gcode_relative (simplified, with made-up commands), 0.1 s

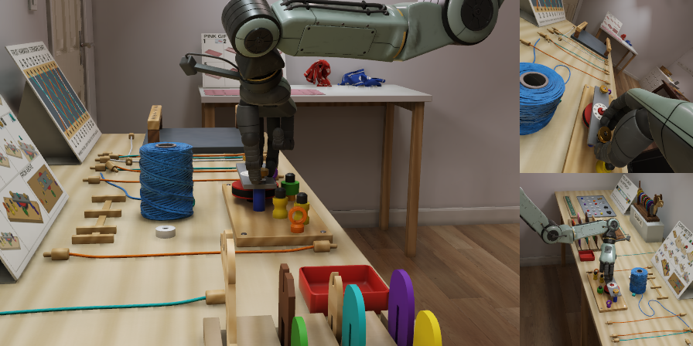R 599 129 86, 0 -1 -100, -18 -98 1, 36, tips 19 28 148, 31 84 150, 8 84 150, -13 49 80. Camera 514 1228 318, 7 -97 -21, -100 -8 1

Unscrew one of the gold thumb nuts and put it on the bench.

G91 G1 X0.0 Y0.0 Z0.0 A0.0 B0.0 C0.0 S25.2
M100 (thumb) 0.0 3.1 0.0
M100 (index) 0.0 -3.2 0.0
M100 (middle) 0.0 -3.2 0.0
